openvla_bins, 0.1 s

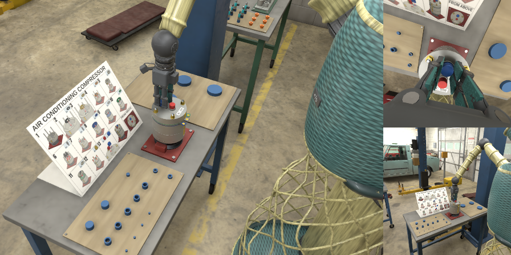R -103 -102 1242, -8 72 69, 39 -61 69, 25. Camera 991, 7 -72 -69

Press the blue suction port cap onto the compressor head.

128 128 128 128 128 128 0
